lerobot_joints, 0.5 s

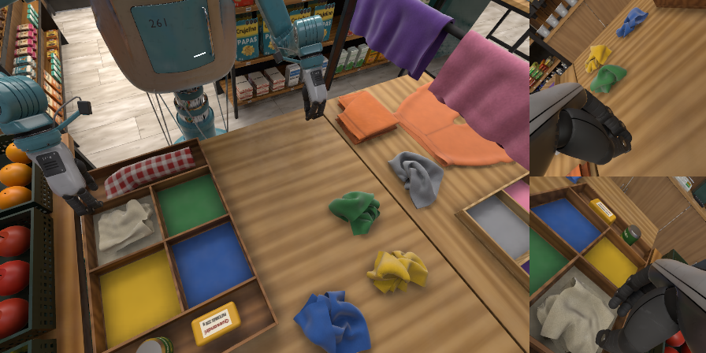R joints 87 67 -91 113 54 -61 56, 511 -310 893, -9 -1 -100, 100 -1 -9, 30, tips 15 24 124, 21 69 125, 4 69 125. L joints 13 27 -1 129 22 -92 17, 452 289 863, 0 0 -100, -100 0 0, 0, tips 15 -45 123, 21 -52 125, 4 -48 124. Torso joints 275. Base. Camera 889 -86 1379, -47 26 -85, 42 91 4
{"right_j1.pos": 86.9, "right_j2.pos": 66.7, "right_j3.pos": -90.7, "right_j4.pos": 113.3, "right_j5.pos": 54.3, "right_j6.pos": -61.4, "right_j7.pos": 56.3, "right_grip.pos": 31, "right_thumb_x.pos": 15.1, "right_thumb_y.pos": 24.1, "right_thumb_z.pos": 124.4, "right_index_x.pos": 20.9, "right_index_y.pos": 69.2, "right_index_z.pos": 125.0, "right_middle_x.pos": 4.1, "right_middle_y.pos": 69.2, "right_middle_z.pos": 125.3, "left_j1.pos": 13.1, "left_j2.pos": 27.1, "left_j3.pos": -1.1, "left_j4.pos": 128.6, "left_j5.pos": 22.0, "left_j6.pos": -92.4, "left_j7.pos": 17.1, "left_grip.pos": 0, "left_thumb_x.pos": 14.7, "left_thumb_y.pos": -44.5, "left_thumb_z.pos": 123.2, "left_index_x.pos": 20.6, "left_index_y.pos": -52.0, "left_index_z.pos": 125.1, "left_middle_x.pos": 3.9, "left_middle_y.pos": -47.6, "left_middle_z.pos": 123.9, "t1.pos": 275.4, "forward.pos": 0.0, "left.pos": 0.0, "turn_left.pos": 0.0}

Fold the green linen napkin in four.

{"right_j1.pos": 90.3, "right_j2.pos": 63.1, "right_j3.pos": -91.1, "right_j4.pos": 113.4, "right_j5.pos": 54.9, "right_j6.pos": -64.1, "right_j7.pos": 59.0, "right_grip.pos": 40, "right_thumb_x.pos": 15.2, "right_thumb_y.pos": 20.1, "right_thumb_z.pos": 124.4, "right_index_x.pos": 20.9, "right_index_y.pos": 73.2, "right_index_z.pos": 125.0, "right_middle_x.pos": 4.1, "right_middle_y.pos": 73.2, "right_middle_z.pos": 125.3, "left_j1.pos": 11.6, "left_j2.pos": 25.4, "left_j3.pos": -2.4, "left_j4.pos": 130.5, "left_j5.pos": 17.0, "left_j6.pos": -93.0, "left_j7.pos": 20.5, "left_grip.pos": 27, "left_thumb_x.pos": 14.9, "left_thumb_y.pos": -22.9, "left_thumb_z.pos": 124.5, "left_index_x.pos": 21.2, "left_index_y.pos": -68.1, "left_index_z.pos": 126.0, "left_middle_x.pos": 3.8, "left_middle_y.pos": -67.4, "left_middle_z.pos": 126.0, "t1.pos": 276.6, "forward.pos": 0.0, "left.pos": 0.1, "turn_left.pos": 0.0}
